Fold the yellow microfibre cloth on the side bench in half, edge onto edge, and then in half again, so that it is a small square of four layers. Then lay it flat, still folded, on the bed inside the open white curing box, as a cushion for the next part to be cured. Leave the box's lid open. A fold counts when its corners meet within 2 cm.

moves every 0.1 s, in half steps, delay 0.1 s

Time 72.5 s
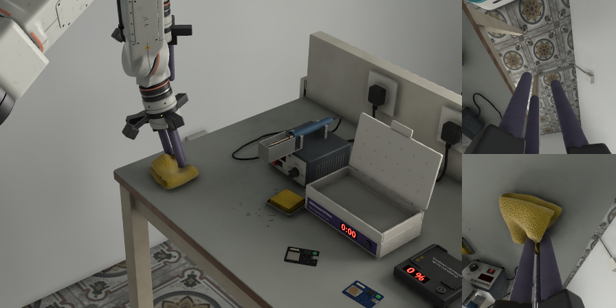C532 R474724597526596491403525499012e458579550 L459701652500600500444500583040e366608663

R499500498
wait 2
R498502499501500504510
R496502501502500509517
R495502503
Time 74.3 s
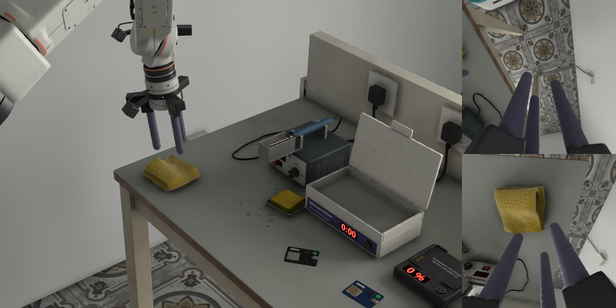C532 R470714602513599495401513500054e465575542 L459701652500600500444500583040e366608663

hold
hold
hold
R499500498501490504497
R499504498499480510493
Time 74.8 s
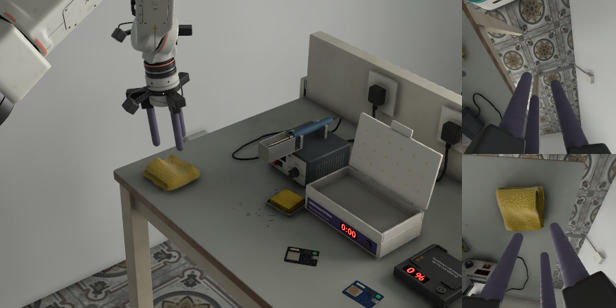C532 R470713602512599495401512500054e465575541 L459701652500600500444500583040e366608663

R498508499499474512500e547536477
R498508501499472512497e547540477
R498508501499470512500
R496508499499470512497
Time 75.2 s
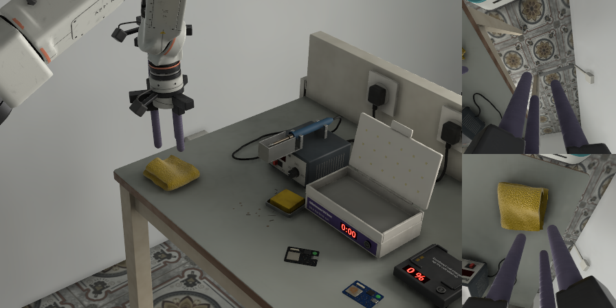C532 R470715603505600496402504482045e474581537 L459701652500600500444500583040e366608663

R496508499498470514500
R496508501500470515496
R498510501501470513500
R498508501499472512497
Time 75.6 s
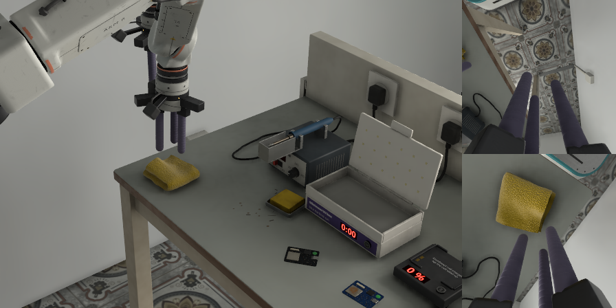C532 R469718603494600495410493456038e482591532 L459701652500600500444500583040e366608663

R496506501499472512500
R496506499499474512500
R498506499499478510500
R498506499500484506500
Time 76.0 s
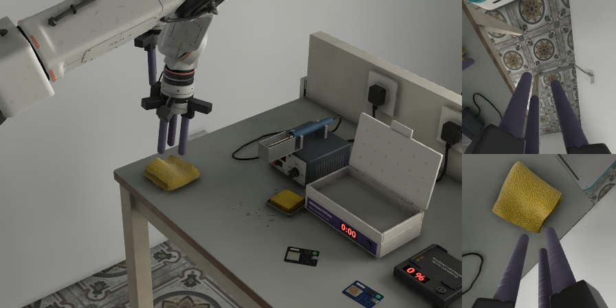C532 R469720604487599491422484439035e485598531 L459701652500600500444500583040e366608663

R498510499499492504500
R499514498499496502495e503526503
R499512496499490502500e506530502
R500506492497482505500e504526501
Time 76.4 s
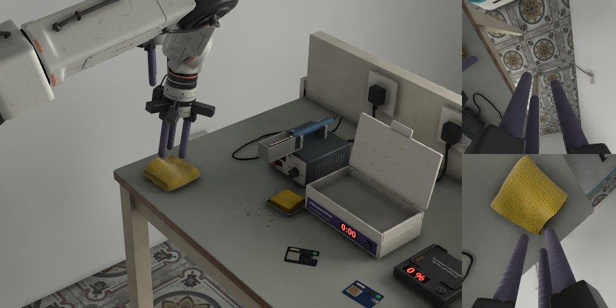C532 R468722604484598490428482433029e486602531 L459701652500600500444500583040e365608663

R500504494498486506500
R499508496
hold
hold
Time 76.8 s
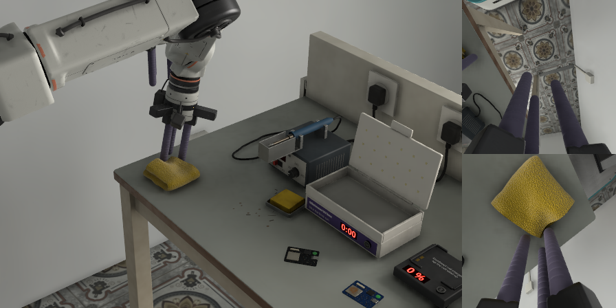C532 R469724603482598487434479428030e487605531 L459701652500600500444500583040e365608663

hold
R499502498502496499497
R499504498505492497500
R501502496
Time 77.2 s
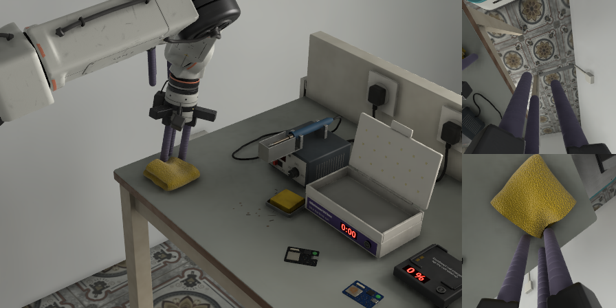C532 R468725603483598488435480426027e487605531 L459701652500600500444500583040e365608663

R501500496505500497496
R501498496502500499500
R503498497499500502496
R504498499497500505500
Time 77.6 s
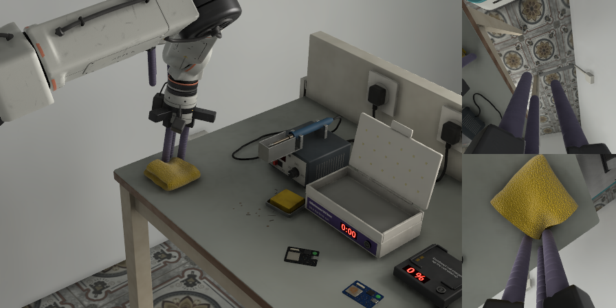C532 R469725603484598490436482425019e487604530 L459701652500600500444500583040e366608663

R503498497497500505500
hold
hold
hold
R502500499501502504497
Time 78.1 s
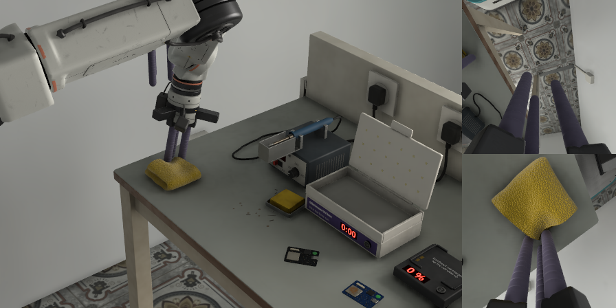C532 R469725603482598488437479426019e488605530 L459701652500600500444500583040e366608663

R505500497500506508492
R503500497498504508500
R503498497497500505500
hold
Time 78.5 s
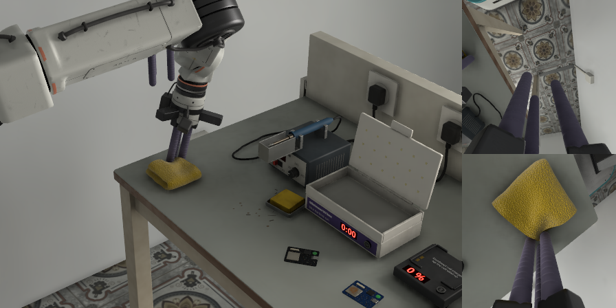C532 R470725603477596487436475427011e488608529 L459701652500600500444500583040e366608663

hold
hold
hold
hold
R502480501
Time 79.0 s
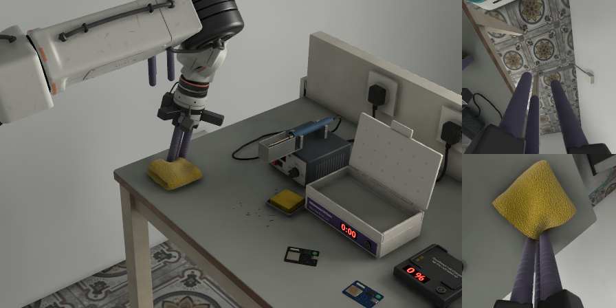C532 R470725603476596487436474427011e488608529 L459701652500600500444500583040e365608663

R506460502500500500514
R503448495
R498450483501500498526e508472477
R496460468504504491500
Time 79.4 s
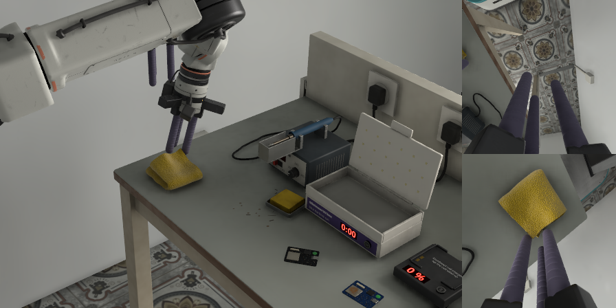C532 R471715602477596487436475427039e489601526 L459701652500600500444500583040e366608663

R497476458509510482511
R499488454510512476500
R499496454510512476506
R500500461511510480500
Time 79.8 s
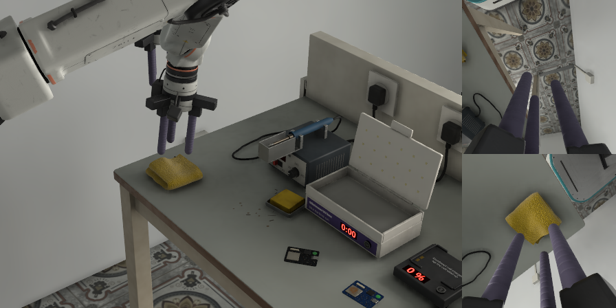C532 R471712593490599495428489431055e490591520 L459701652500600500444500583040e366608663

R500500469508508484500
R500498484
R500498494
R501500498500500500500
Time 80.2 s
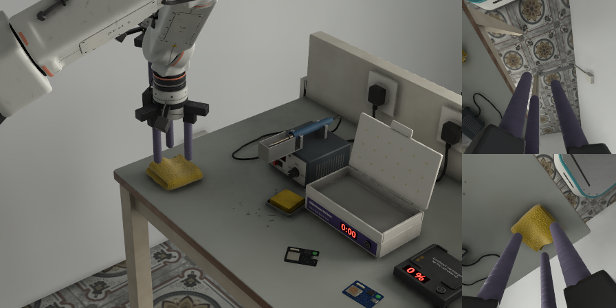C532 R471712588500600500425500434056e487582518 L459701652500600500444500583040e366608663

hold
hold
hold
R499502498
R501508498
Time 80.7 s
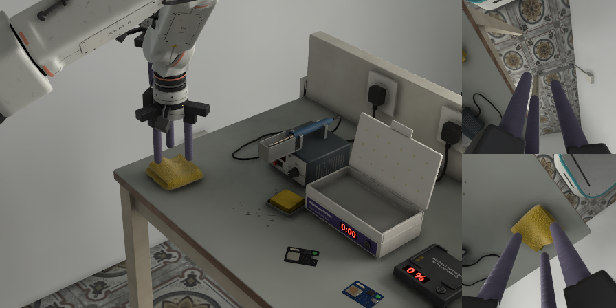C532 R471713588500600500425500434056e487582518 L459701652500600500444500583040e366608663

R503510497
R503508497501500498500
R502508499
R501508498
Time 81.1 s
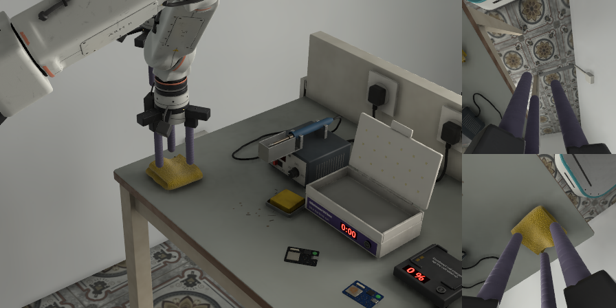C532 R471715588500600500425500434056e487583519 L459701652500600500444500583040e366608663

R499510498e506518502
R499510498
R499510498
R499508498
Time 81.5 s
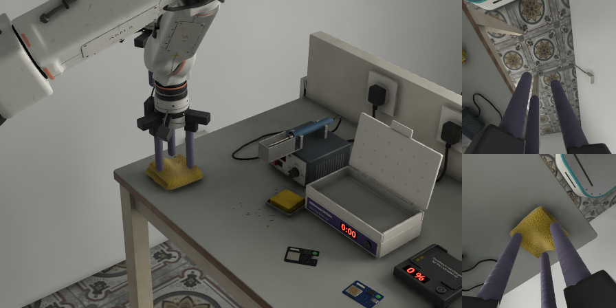C532 R471718588500600500425500434056e488585519 L459701652500600500444500583040e366608663

R499508498
R500510500
R500510500
R499508498
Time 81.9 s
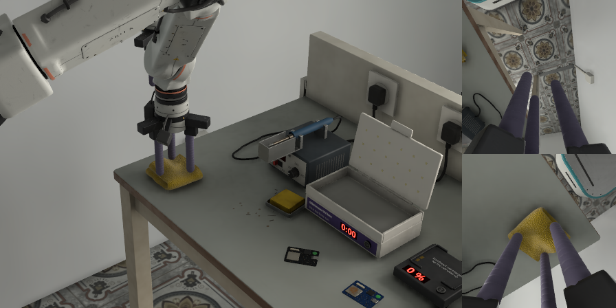C532 R471720588500600500425500434056e488587520 L459701652500600500444500583040e366608663

R499508498
R499510498
R501510498
R501510498
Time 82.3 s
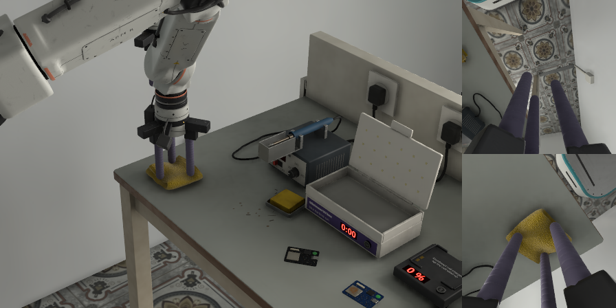C532 R471723588500600500425500434056e488588521 L459701652500600500444500583040e366608663

R499510498
R499510498500500500490
R499510498
R499498498
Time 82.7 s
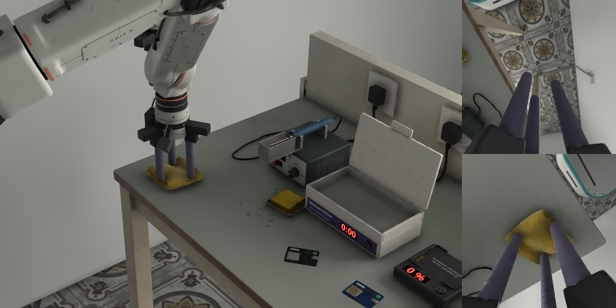C532 R471724588501600500425501434055e488589522 L459701652500600500444500583040e366608663

hold
R499502498500500500497
R499500498500500500490
R499500498500500500505
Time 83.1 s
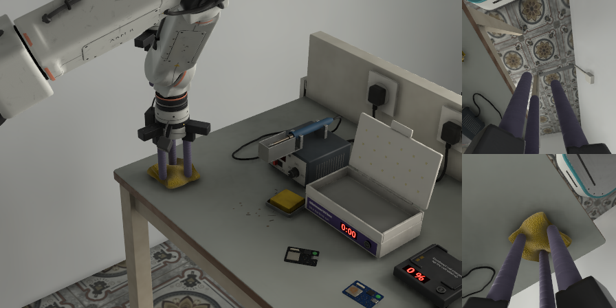C532 R471723588500600500425501434037e487588522 L459701652500600500444500583040e366608663

R499502498500500500509
R499502498500500500494
hold
hold
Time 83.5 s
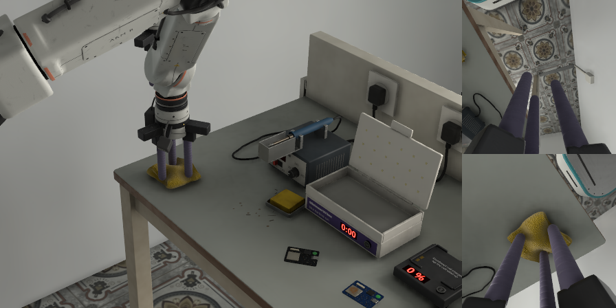C532 R471723588501600501425501434038e487588522 L459701652500600500444500583040e366608663

hold
R499500496498500499490
R499500496498500499490
hold
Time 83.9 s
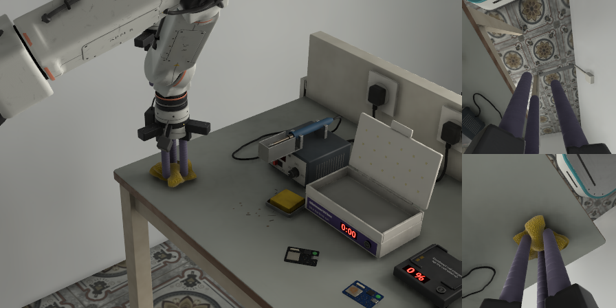C532 R472723588501600500425500434026e487588522 L459701652500600500444500583040e366608663

R499502498
R499502498500500500491
hold
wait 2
R499502498499500502491
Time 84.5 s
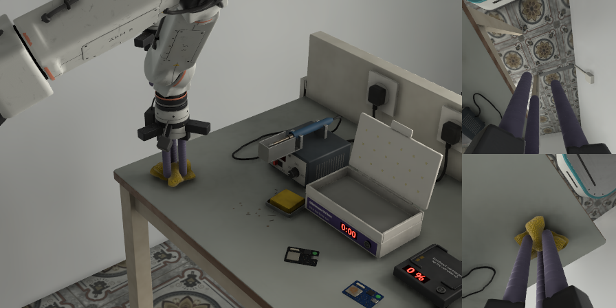C532 R472723588501600500425501434021e487588522 L459701652500600500444500583040e366608663

hold
hold
hold
R499492498
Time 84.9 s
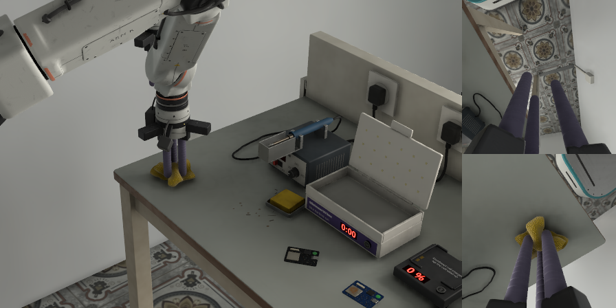C532 R472723588500600500424500434019e488589522 L459701652500600500444500583040e366608663

R499474498500500500504
R499452498
R499432498e499466473
R499434498e501472473
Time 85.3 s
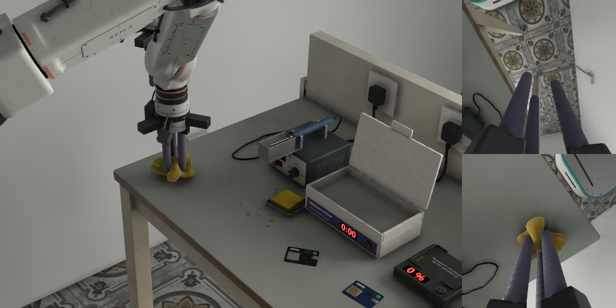C532 R472716588500600500424500434019e487582518 L459701652500600500444500583040e366608663

R499466498
hold
R498500499
hold
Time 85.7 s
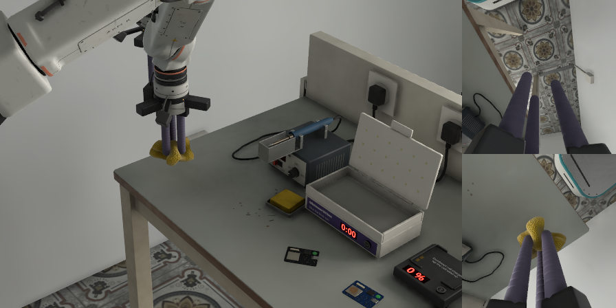C532 R471710588500600500425500434019e487580516 L459701652500600500444500583040e366608663

R509496490
R530490471
R551484453
R566482443e527506428
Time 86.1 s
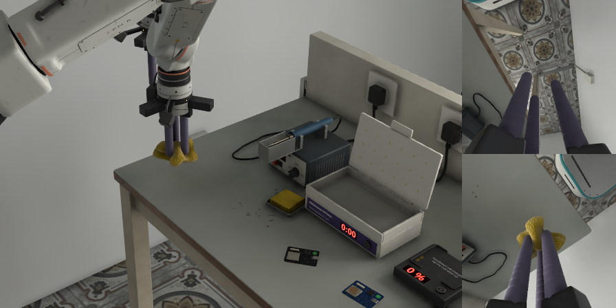C532 R474709586500600500424500435019e488579513 L459701652500600500444500583040e366608663

R574482437
R577480435
R574478437
R574480437e513510427
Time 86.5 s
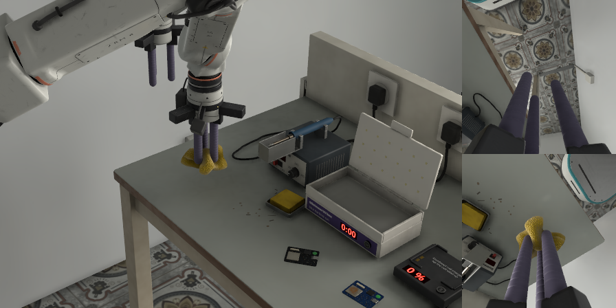C532 R493704571500600500424500434019e493579491 L459701652500600500444500583040e366608663

R576482439e512516431
R578482446e509516440
R580484455e507518456
R585488468
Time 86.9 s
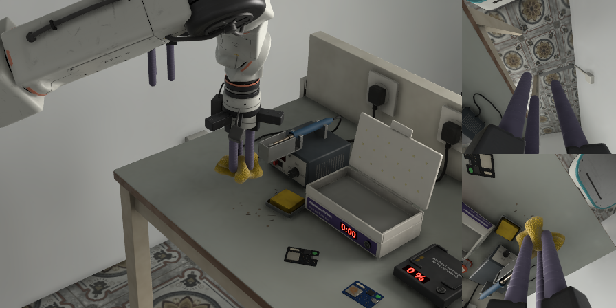C532 R510700558500600500424500434019e495582476 L459701652500600500444500583040e366608663

R587492481501498498500
R592494495
R596496504
R597498509500498500500e516540535
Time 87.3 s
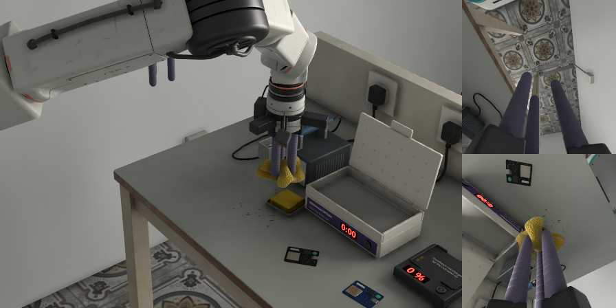C532 R531699555500600500425500434019e497587477 L459701652500600500444500583040e366608663

R593498510e516544535
R585502508
R570508508
R546520508
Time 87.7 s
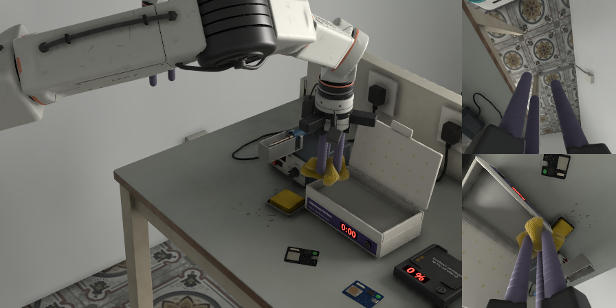C532 R551700557499600500425499433019e499595485 L459701652500600500444500583040e366608663

R525532507501498496500
R511540507
R503536505
R499518502
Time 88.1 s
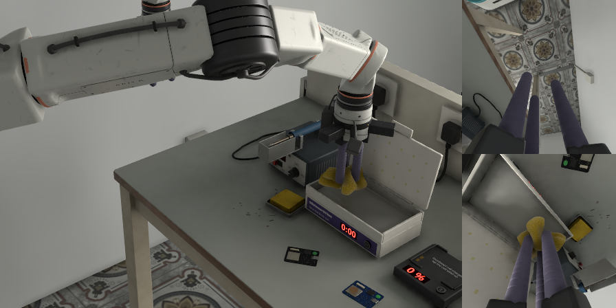C532 R557708558500600500426500433019e500601489 L459701652500600500444500583040e365608663

hold
hold
hold
hold
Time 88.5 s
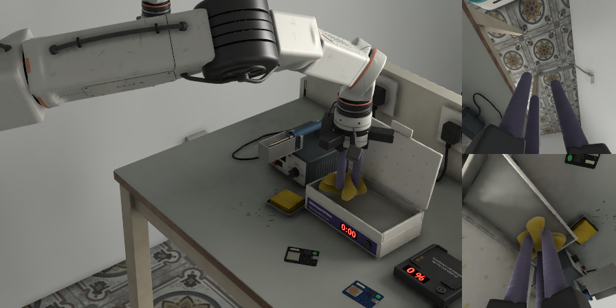C532 R557709558500600500426500433019e500601489 L459701652500600500444500583040e365608663

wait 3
R496498501
R495502503
R495506503
R497508503
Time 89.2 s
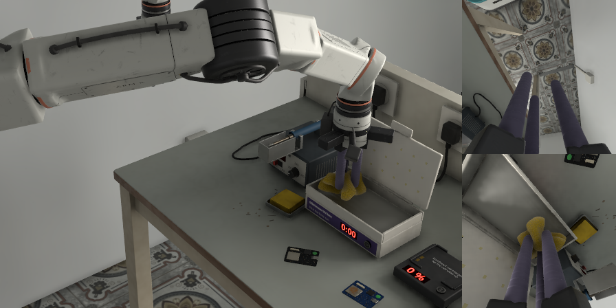C532 R556710559500600500426500433019e500602490 L459701652500600500444500583040e366608663

R498508501
R496508501
R496508499500500500500
R498508499
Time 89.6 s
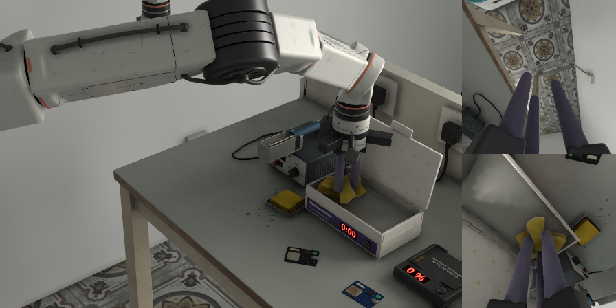C532 R556712560500600500426500433019e501603491 L459701652500600500444500583040e366608663

R498510499
R498512499
R498498499500500500510
R497496497500500500507
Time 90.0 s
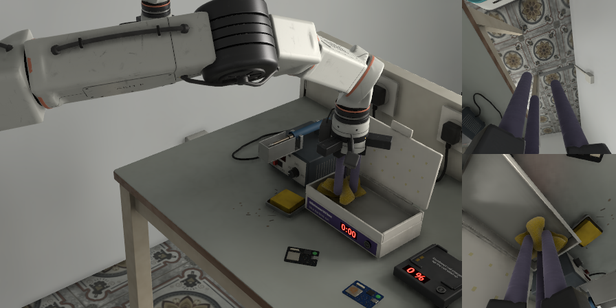C532 R556713560500600500426500433019e501604492 L459701652500600500444500583040e366608663

hold
hold
hold
hold
R498500499500500500509
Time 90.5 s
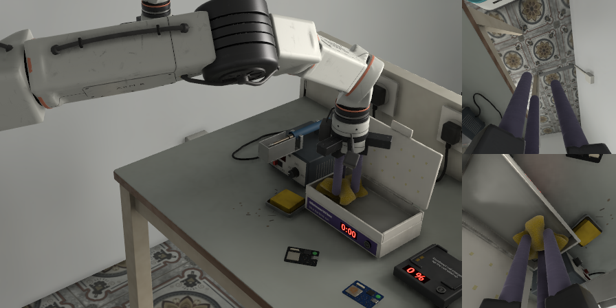C532 R556713560500600500426500433027e501603491 L459701652500600500444500583040e366608663

R499500498
hold
hold
R498500499500500500510
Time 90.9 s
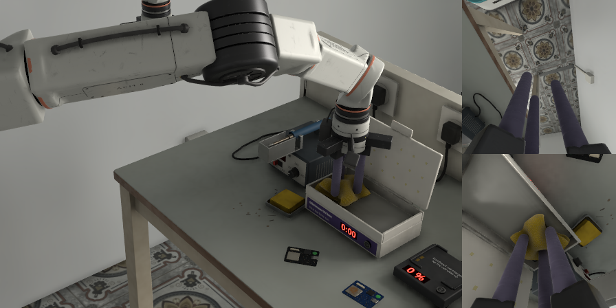C532 R556713560500600501426500433036e501603491 L459701652500600500444500583040e366608663

hold
R497500497500500500510
hold
R498500499
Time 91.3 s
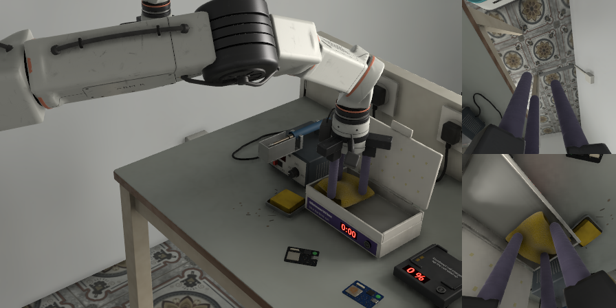C532 R556713559500600501426500433056e501603491 L459701652500600500444500583040e366608663

hold
hold
R496490499
R496478499
R497468497
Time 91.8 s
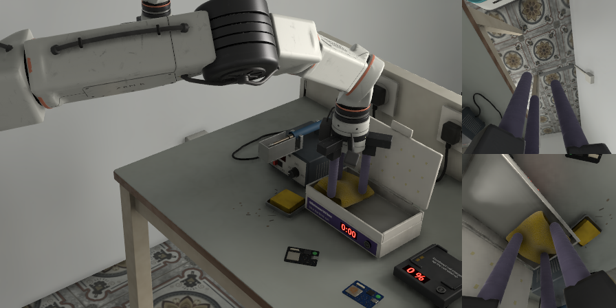C532 R556711560500600501426500433056e501602490 L459701652500600500444500583040e366608663

R495462497
R492456498
R492454498
R494470498
